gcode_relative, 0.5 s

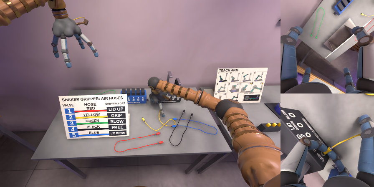R 778 -195 43, 25 -29 -92, 0 95 -30, 7, tips 0 -13 162, 126 0 172, 1 14 163, -150 -2 153. L 764 337 477, 0 0 -100, 0 -100 0, 195, tips 0 110 179, 110 0 179, 0 -110 179, -110 0 179. Base. Camera 118 -1 782, 72 -3 -69, -4 -100 0

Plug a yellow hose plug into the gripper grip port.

T1 G91 G1 X0.0 Y0.0 Z0.0 A0.0 B0.0 C0.0 S0.0
T1 M100 (thumb) 0.0 -0.5 1.0
T1 M100 (middle) -1.1 0.4 0.4
